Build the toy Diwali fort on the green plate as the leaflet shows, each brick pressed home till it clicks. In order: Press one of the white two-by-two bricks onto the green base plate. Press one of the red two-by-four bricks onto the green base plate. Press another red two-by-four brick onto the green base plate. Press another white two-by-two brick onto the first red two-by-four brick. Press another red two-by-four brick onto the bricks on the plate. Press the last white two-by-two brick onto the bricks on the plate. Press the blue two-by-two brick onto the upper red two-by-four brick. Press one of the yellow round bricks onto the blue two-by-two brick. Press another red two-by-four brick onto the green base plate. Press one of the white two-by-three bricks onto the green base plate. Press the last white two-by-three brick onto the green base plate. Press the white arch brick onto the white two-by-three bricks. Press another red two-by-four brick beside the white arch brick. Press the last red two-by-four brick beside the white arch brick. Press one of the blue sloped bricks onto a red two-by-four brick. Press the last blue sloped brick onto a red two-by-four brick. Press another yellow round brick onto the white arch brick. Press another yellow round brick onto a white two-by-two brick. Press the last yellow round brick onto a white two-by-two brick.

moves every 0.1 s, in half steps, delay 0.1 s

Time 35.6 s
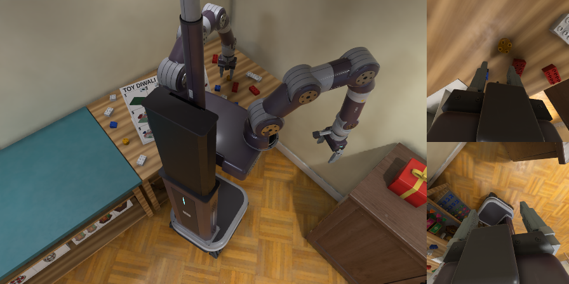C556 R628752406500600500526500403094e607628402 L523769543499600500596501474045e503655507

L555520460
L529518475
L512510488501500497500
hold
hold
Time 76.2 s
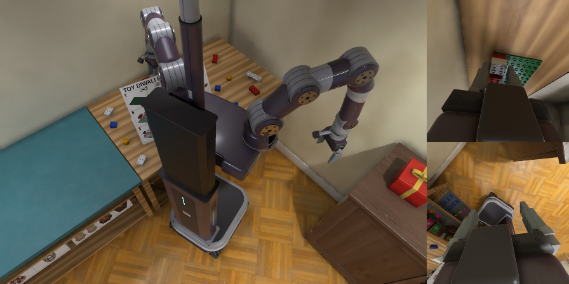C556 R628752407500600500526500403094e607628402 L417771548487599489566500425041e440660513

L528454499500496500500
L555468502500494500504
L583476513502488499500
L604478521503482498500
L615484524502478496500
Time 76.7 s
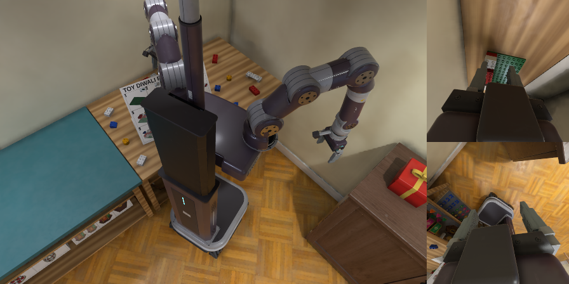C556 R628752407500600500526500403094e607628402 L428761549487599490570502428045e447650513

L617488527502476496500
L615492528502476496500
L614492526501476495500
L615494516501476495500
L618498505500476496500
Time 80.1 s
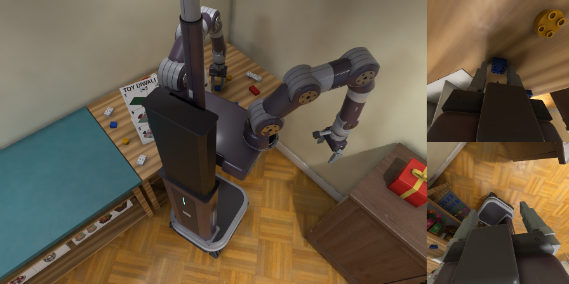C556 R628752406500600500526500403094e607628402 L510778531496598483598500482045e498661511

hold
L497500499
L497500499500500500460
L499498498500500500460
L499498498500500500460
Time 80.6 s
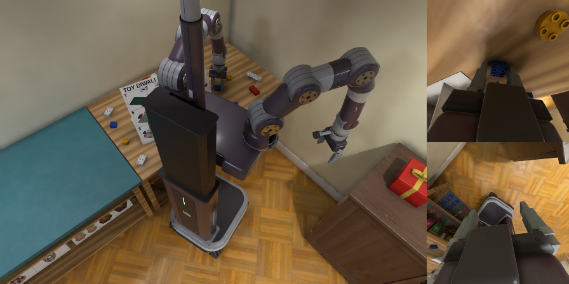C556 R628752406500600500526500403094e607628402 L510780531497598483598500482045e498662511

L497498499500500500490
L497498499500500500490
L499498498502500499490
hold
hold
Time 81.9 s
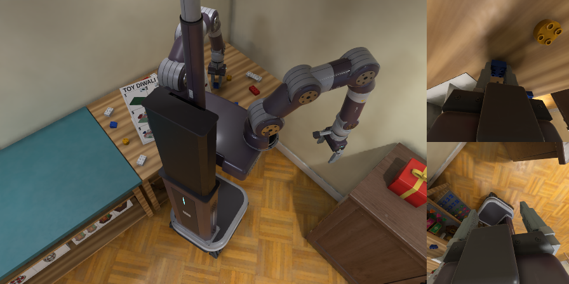C556 R628752406500600500526500403094e607628402 L507776536498599484598499479030e495660512

L400472540503518498500
L390476532504520500500
L387478522505522501500
L384480517504522502500
L382482511502522503500
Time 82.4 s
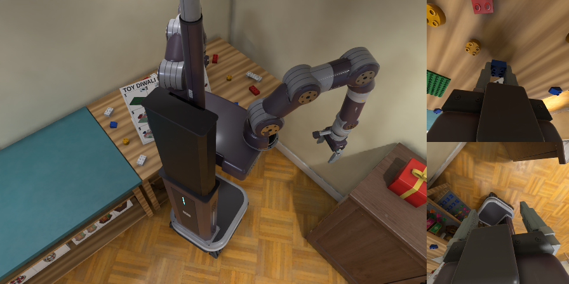C556 R628752406500600500526500403094e607628402 L481770546497599488593498463030e477654516

L379484506502522503500
L381484500502522503500
L380484496500522504500
L382486490500522504500
L383490485499522505500
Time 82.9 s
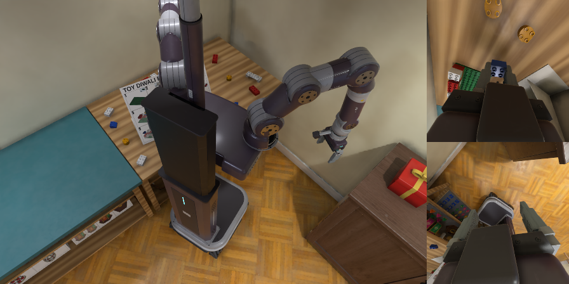C556 R628752407500600500526500403094e607628402 L450765548494599490584500445030e458650515

L383492480497522507500
L382496476496520505500
L389502472496520505500
L399506465496518505500
L414508466497514502500
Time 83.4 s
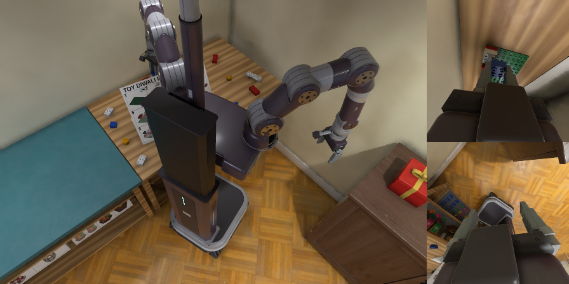C556 R628752407500600500526500403094e607628402 L421764544489599490573501431030e440651511

L441510473
L470510481
L488506488
hold
L501498497498500501500
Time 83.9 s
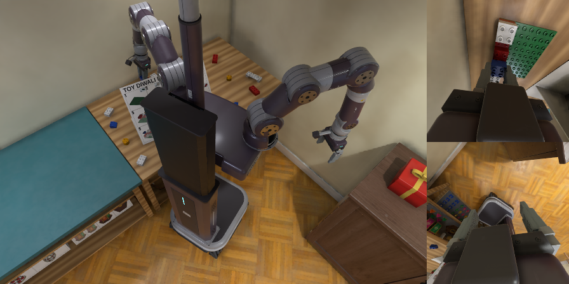C556 R628752407500600500526500403094e607628402 L405767537488599489567500425030e431654508

hold
hold
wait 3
L502498499
hold
L501498497
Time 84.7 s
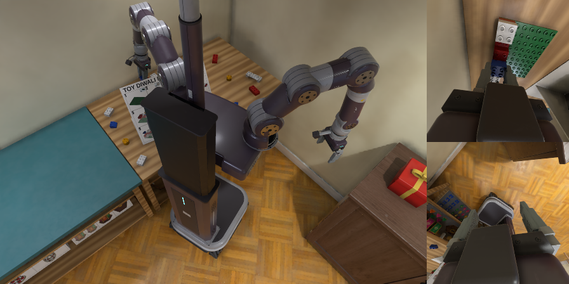C556 R628752407500600500526500403094e607628402 L405767537487598488567500425030e432654508

hold
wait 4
L502500499
L504504500
L503506501
L500506500
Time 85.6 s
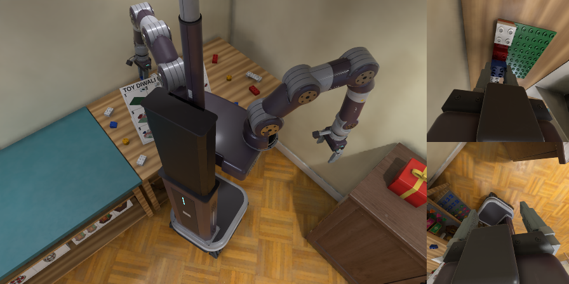C556 R628752407500600500526500403094e607628402 L406767537487598488567500425030e432654508

L500508500
L501510497
L501516497
L501520497
L501516497
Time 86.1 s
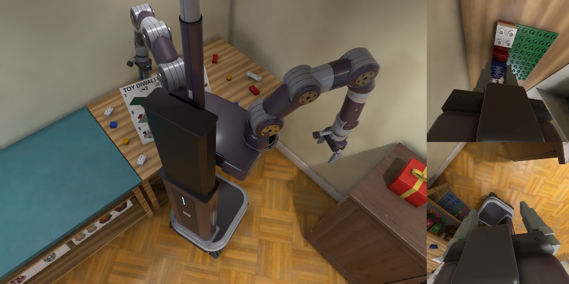C556 R628752406500600500526500403094e607628402 L405769537486598488566500425030e432656509

hold
hold
L501508497
L501500497
hold
L501500497500500500515
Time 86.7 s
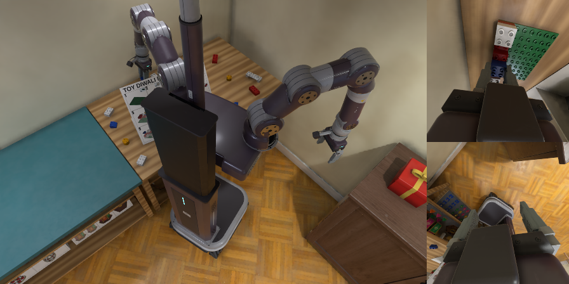C556 R628752406500600500526500403094e607628402 L405769537487598488566500425030e432656509

L501500497502500499511
L499498498
hold
hold
hold
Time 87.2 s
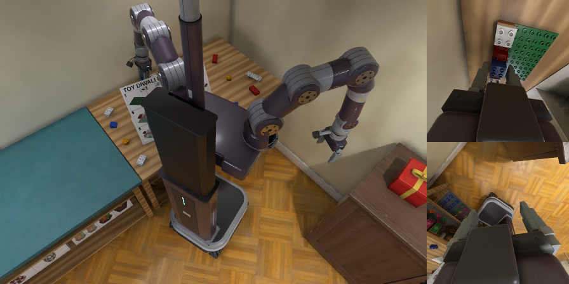C556 R628752407500600500526500403094e607628402 L405769537487599489566500425041e432656508

L501484497
L503468501
L512452504
L527442514502498499504
L556452534506490499500
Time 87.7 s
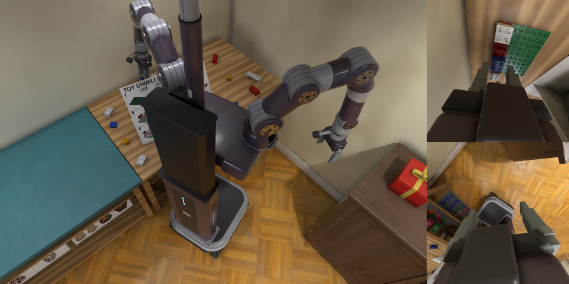C556 R628752407500600500526500403094e607628402 L406763538487599489566500425041e433650508

L581472552508484498500
L596492561510482497500
L601504565510480494500
L600514568509480492500
L602522567509480492500
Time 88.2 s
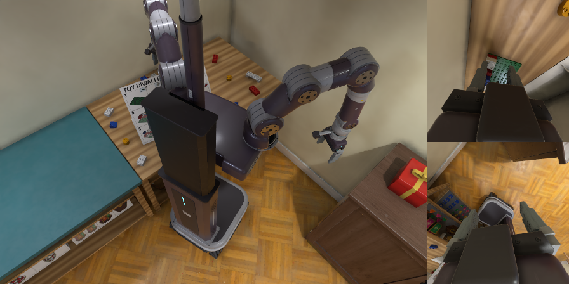C556 R628752407500600500526500403094e607628402 L430757553491599495577504437045e446647512

L601530565508480490500
L598538565508480490500
L587546555505482490500
L569548545505486492500
L543544528504492495500
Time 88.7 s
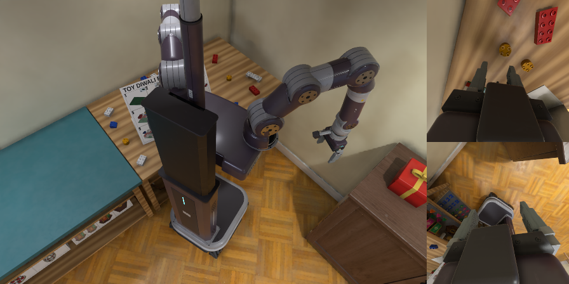C556 R628752407500600500526500403094e607628402 L456767570498600499587501451045e460661519

L519534512502496496500
L505518504
hold
hold
hold
hold
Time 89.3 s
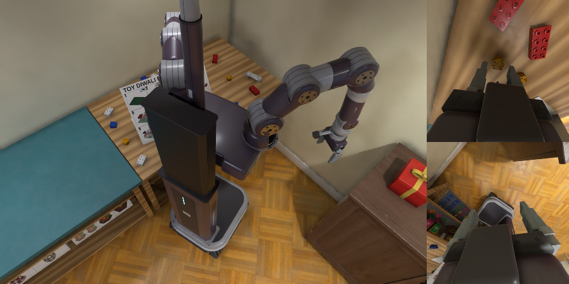C556 R628752406500600500526500403094e607628402 L460773572500600500589500454045e463670520

L500510500
L501522502
L502528503
L501526502
L499520498
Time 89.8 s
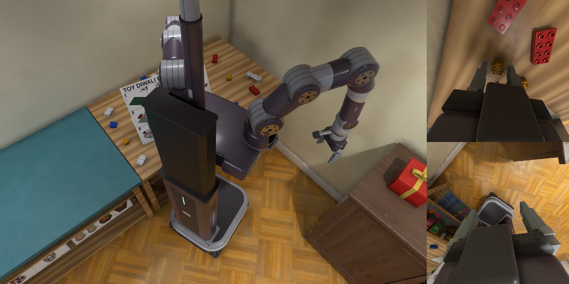C556 R628752407500600500526500403094e607628402 L460778573500600500589500454045e463675520

L499510498
hold
hold
L499498498500502500460
L499498498500502500460
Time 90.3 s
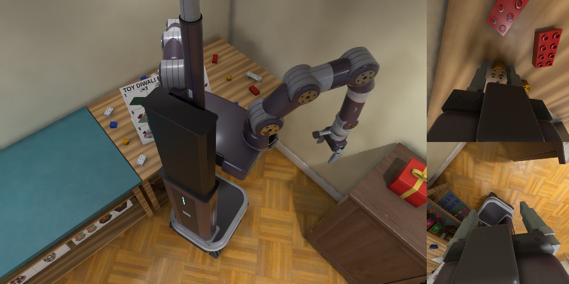C556 R628752407500600500526500403094e607628402 L460781573500600500589500454045e463678520

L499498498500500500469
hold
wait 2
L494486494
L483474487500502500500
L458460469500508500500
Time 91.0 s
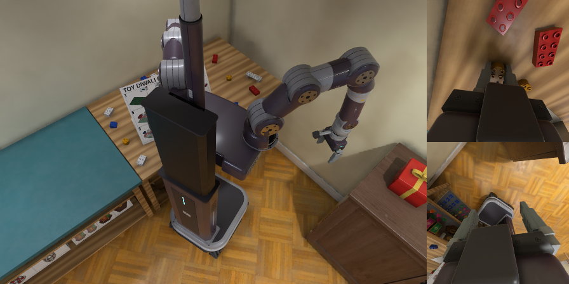C556 R628752407500600500526500403094e607628402 L460780573500600500588500453030e462677520

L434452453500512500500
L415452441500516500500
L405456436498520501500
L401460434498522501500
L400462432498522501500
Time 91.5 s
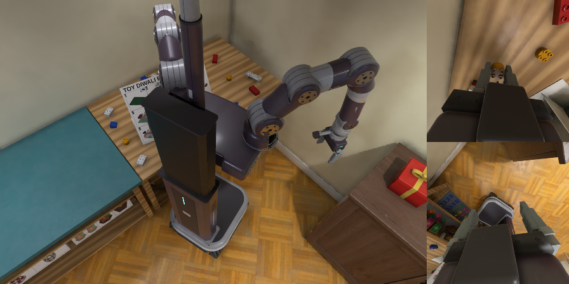C556 R628752406500600500526500403094e607628402 L442769561500600501582500443031e451658516

L399466430498520501500
L400472432498520501500
L408482437498518501500
L416490443498516501500
L440502459498510501500
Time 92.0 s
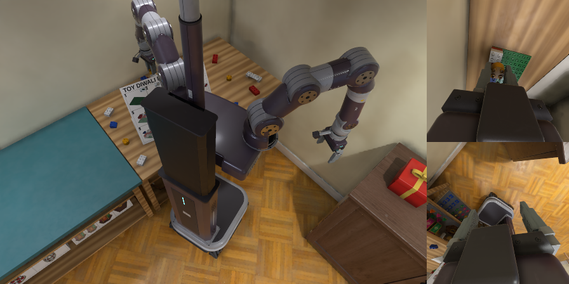C556 R628752406500600500526500403094e607628402 L415761544501600501570500429030e434648506

L467512476
L487510489499502503500
L495502496
hold
hold
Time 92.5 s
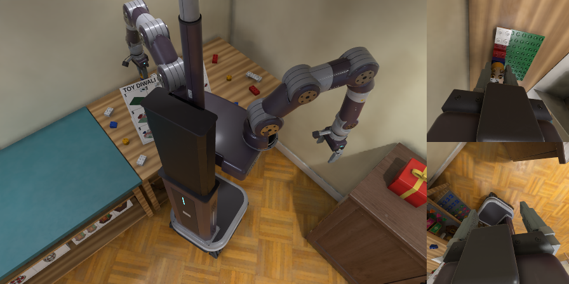C556 R628752407500600500526500403094e607628402 L406762538500600500566500425030e428649503

hold
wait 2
L501502497
L500504496
L498504497
L498504497
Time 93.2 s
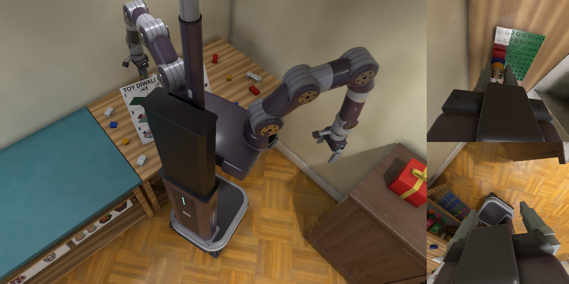C556 R628752407500600500526500403094e607628402 L406763538500600500566500425030e428649504

L501508497
L501512497
L501514497
L501518497
hold
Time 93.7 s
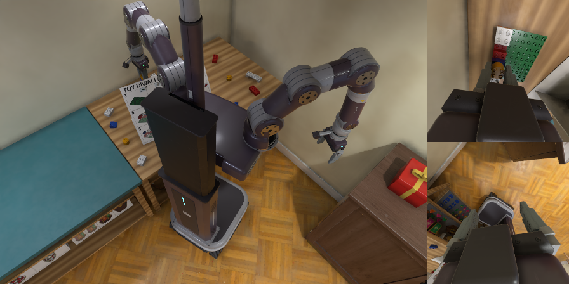C556 R628752406500600500526500403094e607628402 L406765538500600500566501425030e428651504

hold
hold
L501508497
L501504497499500498515
L501502497499500498510
hold
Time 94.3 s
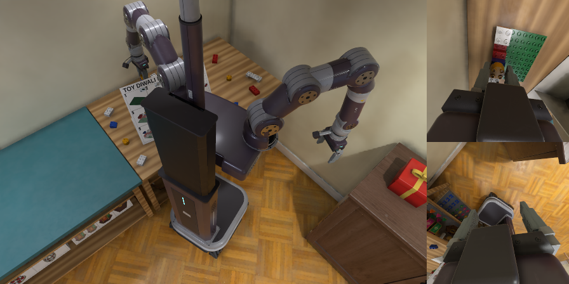C556 R628752407500600500526500403094e607628402 L406765538500600499566499425045e428651504

hold
hold
hold
hold
L499486498
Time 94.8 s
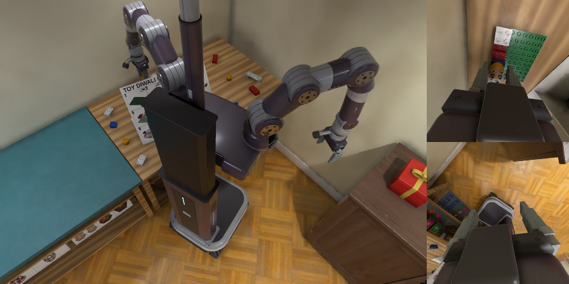C556 R628752407500600500526500403094e607628402 L406765538500600500566500425040e427651504

L500470500
L508448502
L524436509501498502506
L552446527503488501500
L580468543504480500500
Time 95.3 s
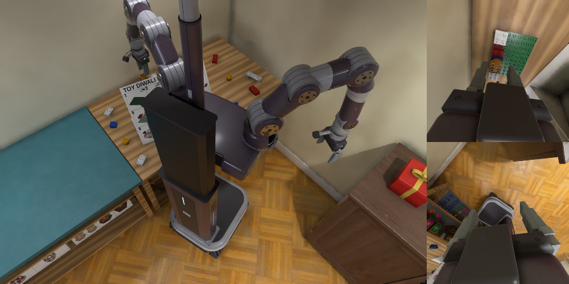C556 R628752406500600500526500403094e607628402 L410754540499600501568501427046e430643502

L595490552505474501500
L603506554507472500500
L605516553508470498500
L602522548508470498500
L603524550508470498500
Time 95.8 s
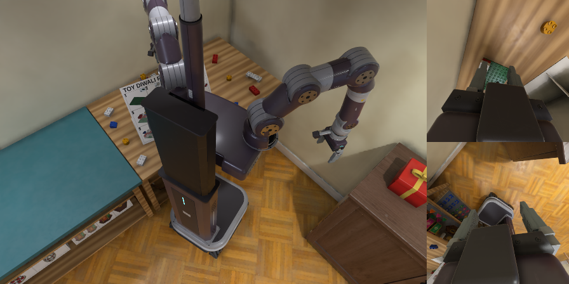C556 R628752407500600500526500403094e607628402 L433753552498600505582505444046e447641508

L601526551509472495500
L599530552510472494500
L598534550510470494500
L596538550509472492500
L596538550509472492500
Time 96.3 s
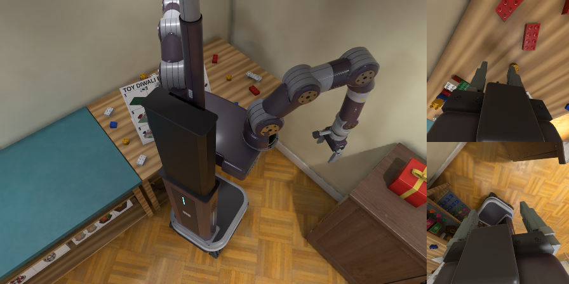C556 R628752407500600500526500403094e607628402 L461761566498599512595505469046e464650515

L587538543506476491500
L574534537506482491500
L551530525506488494500
L530522515
L511510507
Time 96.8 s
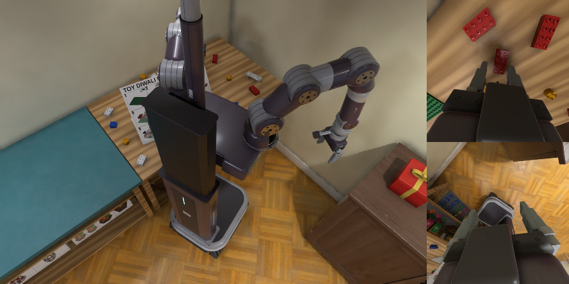C556 R628752407500600500526500403094e607628402 L483772576501599517599500489046e476664518

hold
hold
L499500498
hold
hold
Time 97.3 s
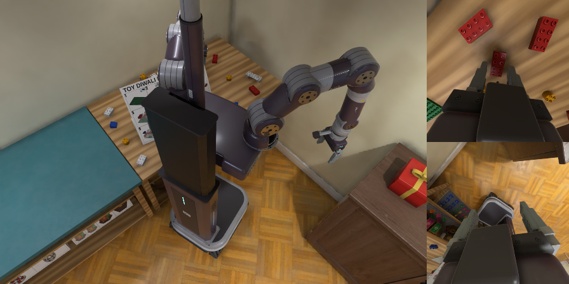C556 R628752406500600500526500403094e607628402 L484773577502598517599500489046e476666519

hold
L498510501
L498522504500498500500
L499528503
L498526501
L499518498
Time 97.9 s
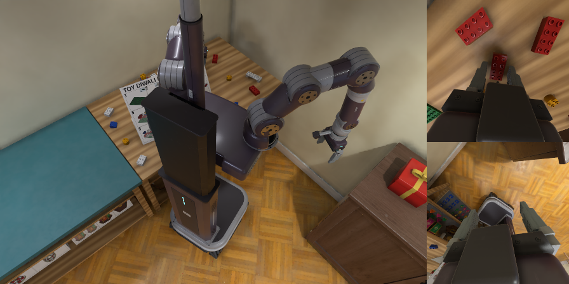C556 R628752406500600500526500403094e607628402 L484776578502599517599500490046e477671519

L499510498
hold
hold
L500498500500500500460
L500498500500500500460
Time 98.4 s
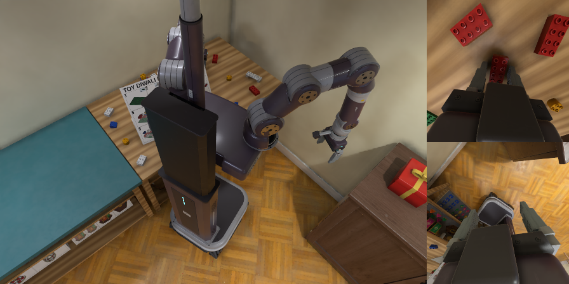C556 R628752406500600500526500403094e607628402 L484780578502598517599500490046e477674519

L499498498500500500460
hold
L499498498500500500462
hold
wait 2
L495486496
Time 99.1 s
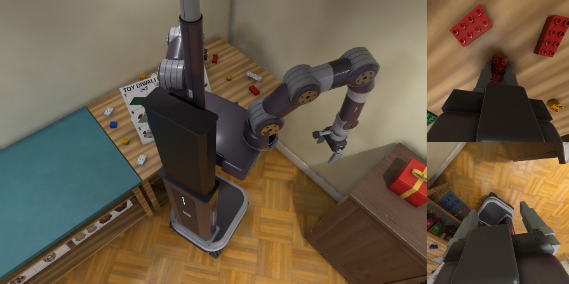C556 R628752407500600500526500403094e607628402 L484780578502599517599500490030e477674519

L488472491500498500500
L468462478500488500500
L446458461499478498500
L425462445499470498500
L411470435499462498500
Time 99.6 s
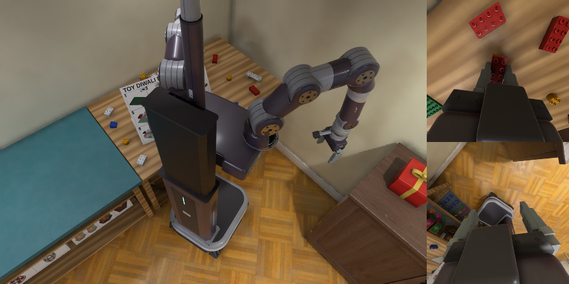C556 R628752407500600500526500403094e607628402 L477773574501598518600500498030e473663518

L406478431497458499500
L406484431498458501500
L405490429498458501500
L405498429498458501500
L405506429498456501500
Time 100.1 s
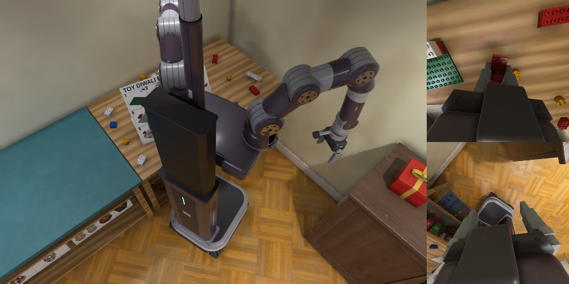C556 R628752407500600500526500403094e607628402 L453767556495598517594498535030e459650513

L406514431498458501500
L415526437498464501500
L429532449499472503500
L457532468499484503500
L478524483
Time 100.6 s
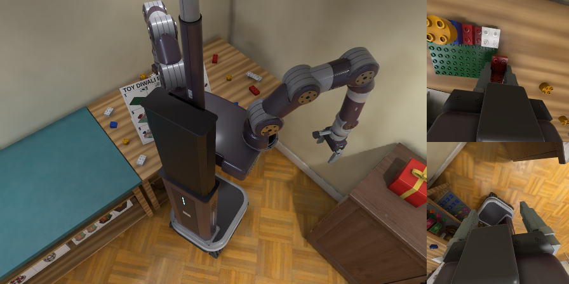C556 R628752406500600500526500403094e607628402 L431772540490599514578499563030e445652506

L491512494
hold
hold
hold
hold
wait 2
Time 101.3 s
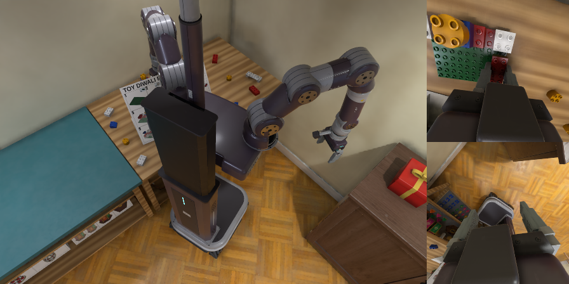C556 R628752407500600500526500403094e607628402 L427776537489598513575500566030e443655505

L493500504
L487502510
L489504509
L493502504
L497502502
